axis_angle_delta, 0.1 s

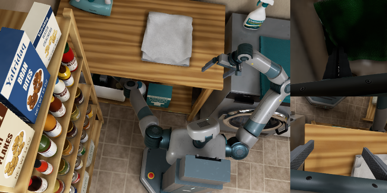R 438 -44 972, 0 31 -95, 0 95 31, 128. L 596 653 235, -17 2 -99, 98 -11 -17, 3. Camera -327 325 2403, 37 0 -93, 12 -99 5

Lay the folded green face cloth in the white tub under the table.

right position: 0.0 0.0 0.0; rotation: 0.99 0.06 -0.12 0.1
left position: -0.2 0.8 0.9; rotation: -0.11 -0.99 0.00 3.0; gripper: 0.5
